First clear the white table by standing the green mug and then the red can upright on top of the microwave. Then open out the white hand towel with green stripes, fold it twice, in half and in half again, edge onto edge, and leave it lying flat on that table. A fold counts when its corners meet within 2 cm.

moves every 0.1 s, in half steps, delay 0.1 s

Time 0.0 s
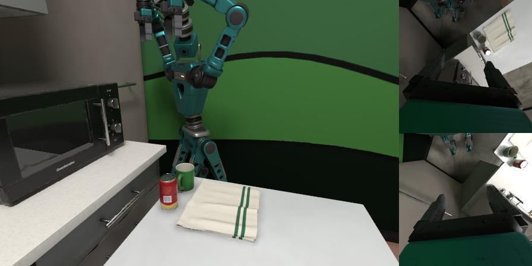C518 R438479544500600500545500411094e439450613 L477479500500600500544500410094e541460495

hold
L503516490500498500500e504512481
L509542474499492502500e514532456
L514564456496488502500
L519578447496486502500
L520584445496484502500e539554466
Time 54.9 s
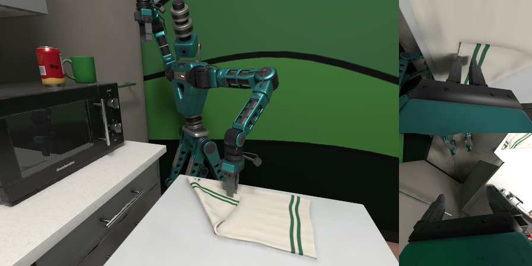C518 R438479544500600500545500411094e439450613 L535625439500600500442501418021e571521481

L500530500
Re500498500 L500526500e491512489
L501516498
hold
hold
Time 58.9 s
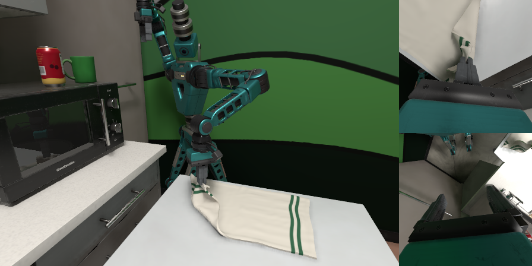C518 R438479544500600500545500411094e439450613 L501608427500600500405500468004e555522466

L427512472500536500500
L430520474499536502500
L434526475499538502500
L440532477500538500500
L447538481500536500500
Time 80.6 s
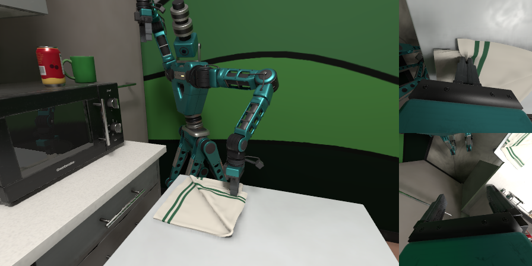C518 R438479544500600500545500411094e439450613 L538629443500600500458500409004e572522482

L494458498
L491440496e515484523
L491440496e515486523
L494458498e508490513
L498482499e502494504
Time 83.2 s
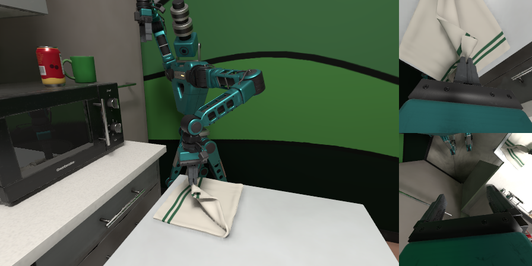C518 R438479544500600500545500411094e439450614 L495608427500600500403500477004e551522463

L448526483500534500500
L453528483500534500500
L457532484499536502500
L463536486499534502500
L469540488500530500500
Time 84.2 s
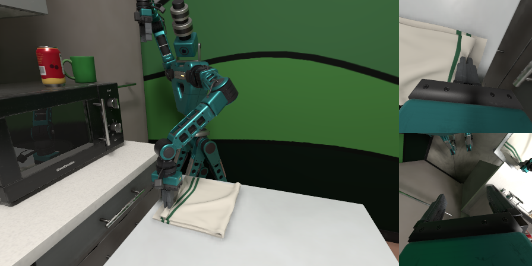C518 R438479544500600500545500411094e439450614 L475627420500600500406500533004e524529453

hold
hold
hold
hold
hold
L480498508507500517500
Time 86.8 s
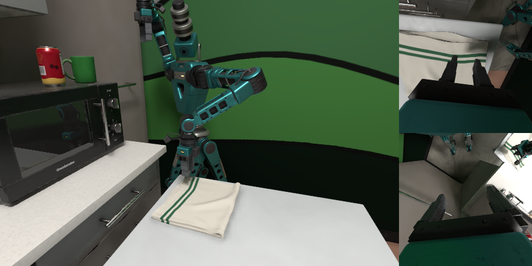C518 R438479544500600500545500411094e439450613 L492613461498600504553497585038e555520466

L522512538491558499500
L514526528494536498500
L507538515498512499500
L504530505
hold
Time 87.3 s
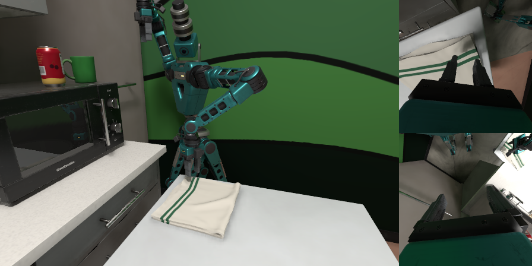C518 R438479544500600500545500411094e439450613 L495620467500600500575500566038e554519465

hold
hold
hold
hold
L501516506500494500500
L503530510500488500500
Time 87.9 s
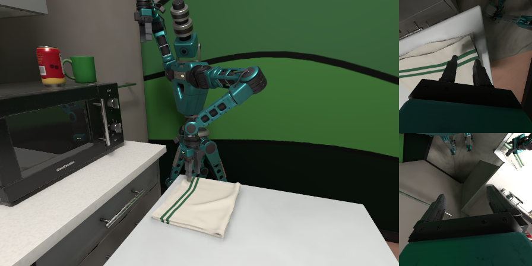C518 R438479544500600500545500411094e439450613 L496621467500600500574500567038e553520464

L504534508
L502532501
L502530501
L500526500
L500514500
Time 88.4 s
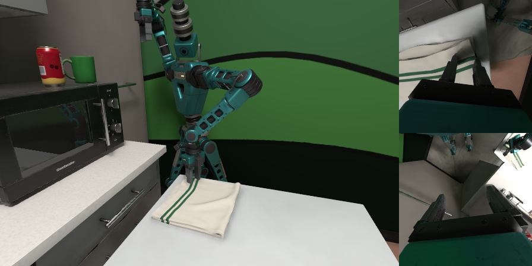C518 R438479544500600500545500411094e439450613 L496630468500600500571500571038e548522461

hold
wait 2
L500504500500500500490
L500506500500500500490
L502506501501500498490
hold
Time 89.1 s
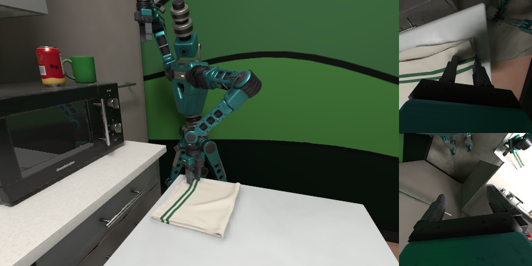C518 R438479545500600500545500411094e439450613 L496630468500600500571500571029e547523461

L501504498500500500490
hold
hold
hold
L502506501501500498490
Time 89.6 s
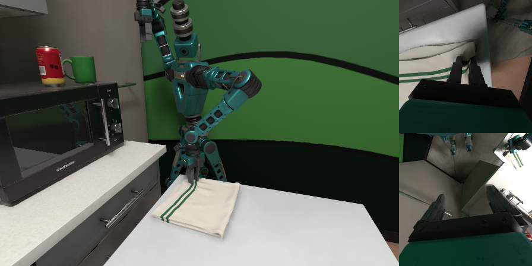C518 R438479545500600500545500411094e439450613 L496630468500600500571500571020e547523461

L502506501501500498490
L503504500500500500494
L503506500500500500494
L503506500500500500495
hold
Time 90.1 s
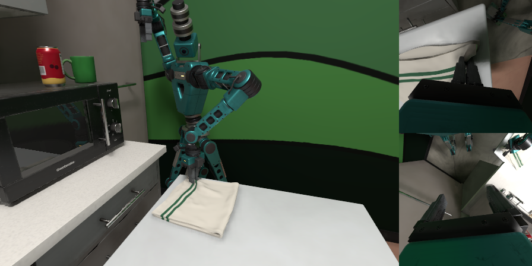C518 R438479545500600500545500411094e439450613 L496630468500600500571500571009e547523461

L501490498
L499462494
L497444490e538484520
L496444492e534490522
L496460495
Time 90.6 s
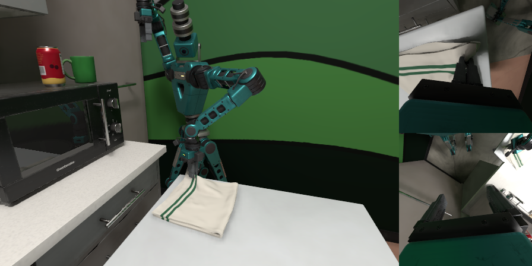C518 R438479544500600500545500411094e439450613 L496621467500600500571500571008e552521464

L500482497
hold
hold
hold
L492492484502486501500
L482482467502472504500
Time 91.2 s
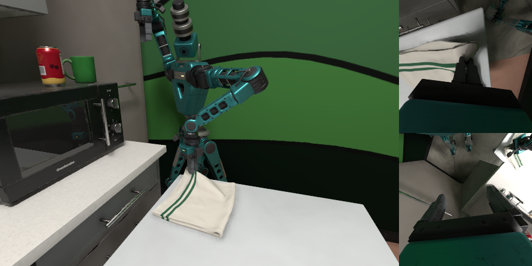C518 R438479544500600500545500411094e439450613 L495617466500600500570500572008e555520466

L476472455504466505500
L473468448504466505500
L468468442504466505500
L463472439504466505500
L460482436504466505500
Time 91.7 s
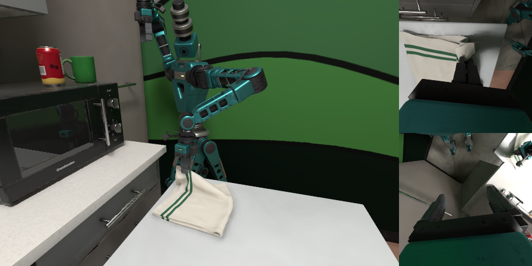C518 R438479544500600500545500411094e439450613 L488610452494600503544500590008e555520465

L456492438504466505500
L456502441504466505500
L458512445504466505500
L459524451504466505500
L463530456505466504500
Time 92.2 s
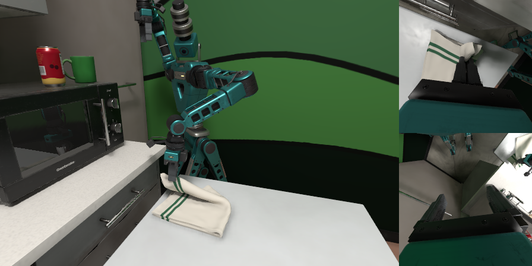C518 R438479544500600500545500411094e439450613 L476610436488599505513497599008e545523460

L470534459506466505500
L481534462506468505500
L496534465503478502500
L508532469500488503500
L516530475
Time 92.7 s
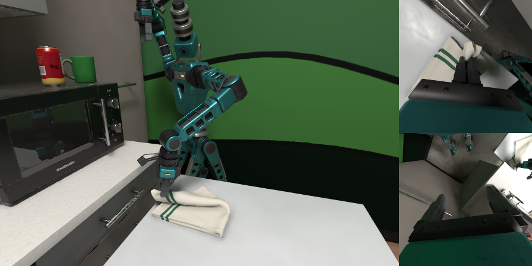C518 R438479544500600500545500411094e439450613 L471619426484599506487492599008e534527455

L516528482500498500517
L510518490
hold
hold
hold
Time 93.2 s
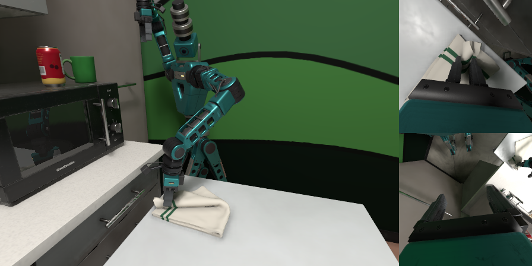C518 R438479544500600500545500411094e439450613 L473624422484598506485491598025e532528455

hold
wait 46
L493504485
L488506472e469502492
L485506467500500500497e467508494
L484502464497500500509e467508494
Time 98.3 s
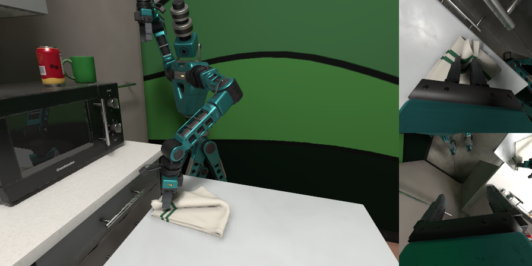C518 R438479544500600500545500411094e439450614 L472625419484598506485491598025e529529454

L487502466e469508495
L486492468500500500500e477510498
L495472476e496500499
L504448488500498500514e519480501
L525440510500492497500
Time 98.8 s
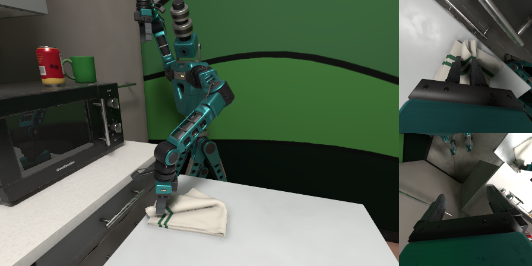C518 R438479544500600500545500411094e439450613 L469621411484598506485491598028e524529453

L544450534499484494500
L559474552499476492500
L568494564500470490500
L573504570500470490500
L572506572500470490500
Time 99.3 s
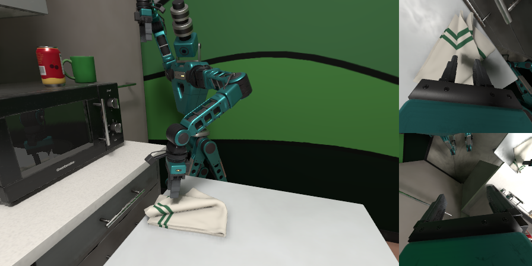C518 R438479544500600500545500411094e439450613 L481612421489599503468494594038e541524458

L572506572500470490500
L572506572500470490500e563488538
L570510568500470490500
L560518561501472491500
L537532537502482494500
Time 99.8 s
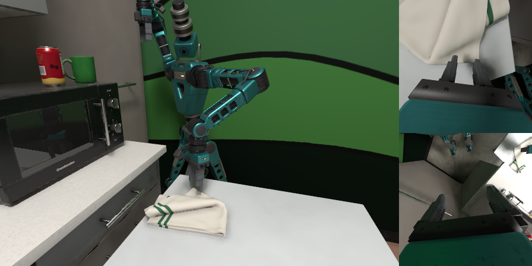C518 R438479544500600500545500411094e439450613 L503614442498600499440500580038e560519469

L515538513
L503526502
hold
hold
hold
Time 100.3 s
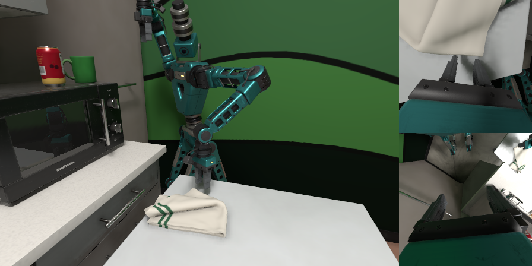C518 R438479544500600500545500411094e439450613 L506620445500600500436500577038e558519468

L500500500
hold
L497498500500512500494
L494496501500530500500
L492492501500546500500
L490490503500558500500
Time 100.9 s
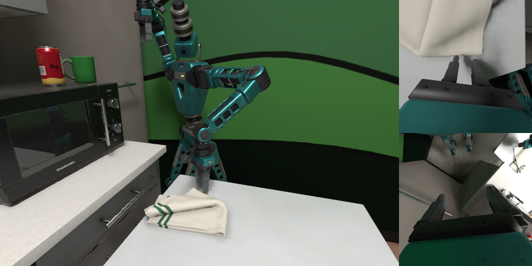C518 R438479544500600500545500411094e439450613 L505620445500600500448500586032e558519468

L490490503500564500500
L489490502500566500500e498504499
L488490503500564500500e500506500
L488490503500564500500e498502499
L489490502500566500500e498500499
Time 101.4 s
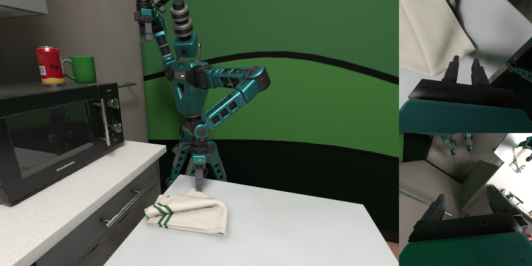C518 R438479544500600500545500411094e439450613 L502617446500600499506501600032e558519468

L489490502502566501500
L490492503501564498500
L490496503500564500500
L492512501500550500500
L494532501500524500500
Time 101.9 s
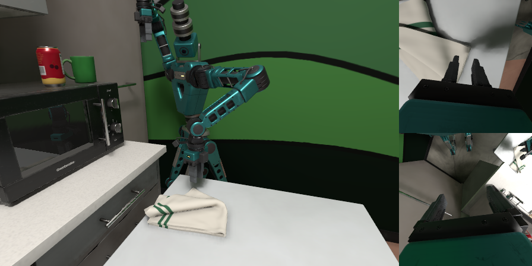C518 R438479544500600500545500411094e439450613 L500615447500600500562500578032e557518467

L500534500
L500518500
hold
hold
hold
L501512498493500507500
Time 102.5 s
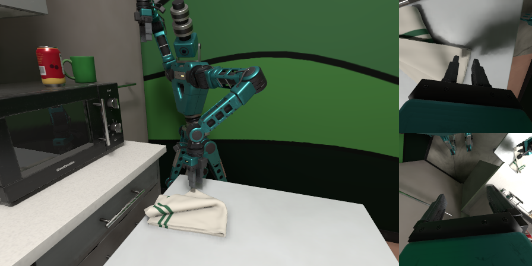C518 R438479544500600500545500411094e439450613 L499620447500600500567500574032e554520465

L503526500485498514500
L503532502489498512500
L500532503
L500530500
L502526501
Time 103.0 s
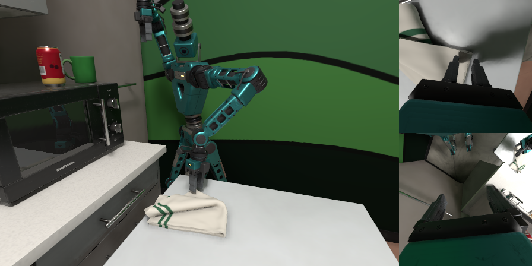C518 R438479544500600500545500411094e439450613 L499628447493599493566510574032e552520464

L502516501
hold
hold
L500500500500500500484
hold
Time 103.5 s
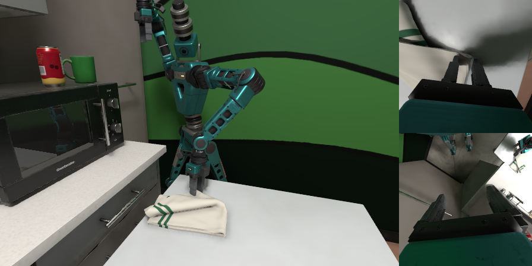C518 R438479544500600500545500411094e439450613 L499630447493599492566510574032e551521463

hold
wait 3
L500502500500500500492
L500502500500500500492
L502502501500500500492
L502502501500500500493
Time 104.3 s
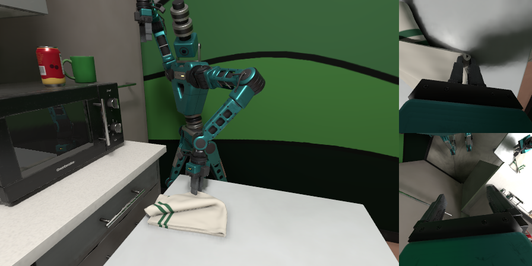C518 R438479544500600500545500411094e439450613 L499630447493599492566511574015e551521463

L500504500500500500495
hold
L501498498
L502472494
L501444491e538488525
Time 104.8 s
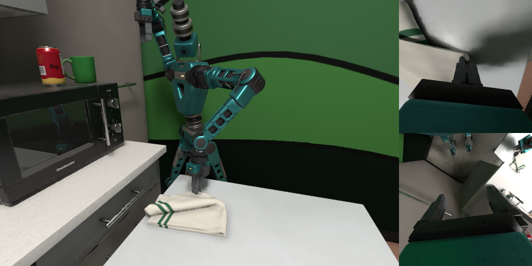C518 R438479544500600500545500411094e439450613 L500629447493599492566511574007e553520464

L501436491
L502446494
L502470497
L500490497
hold
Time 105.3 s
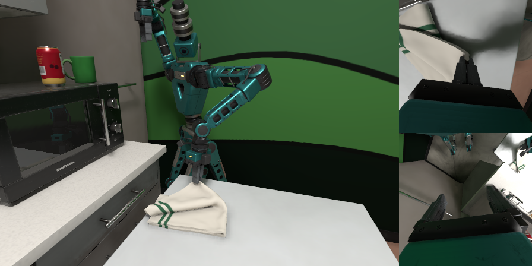C518 R438479544500600500545500411094e439450613 L500616445492599492566511574007e560517469

hold
hold
L505494489503484500500
L508488479504466501500
L510486473504458501500
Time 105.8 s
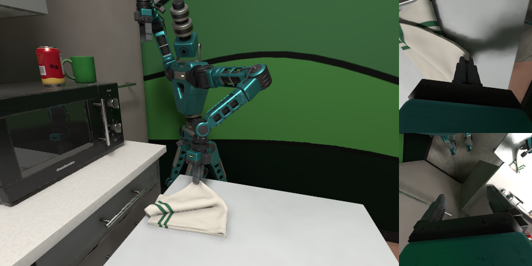C518 R438479544500600500545500411094e439450613 L501615443493600493556510582007e560517470

L509484470504454501500
L512480467504454501500
L513476462504454501500
L514476461504454501500e505506504
L515478459504454501500e503508502
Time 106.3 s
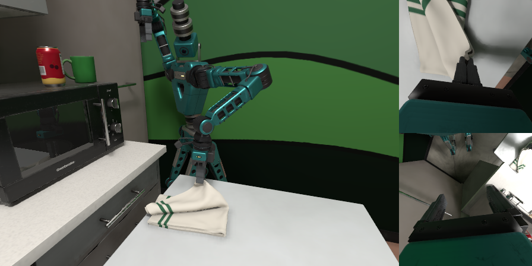C518 R438479544500600500545500411094e439450613 L504610434495600495520506598006e561517470

L516482457503454500500e498504499
L516484455503454500500e495506494
L515488452502454501500
L515492452502454501500
L517498453503454500500
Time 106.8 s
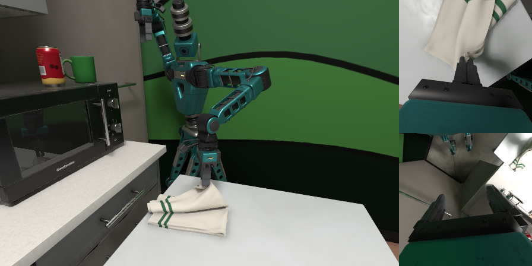C518 R438479544500600500545500411094e439450614 L508605422496600496476503597006e560519469

L517502453503456500500
L517504453503454500500
L516508455503454500500
L514512456501454498500
L515518459501454498500
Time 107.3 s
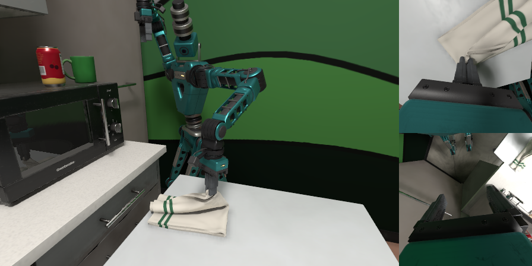C518 R438479544500600500545500411094e439450614 L513607409498600498437500577006e554520465

L513520462500454500500
L511522464500454500500
L511526468501454498500
L510532473501456498500
L508538476501460498500
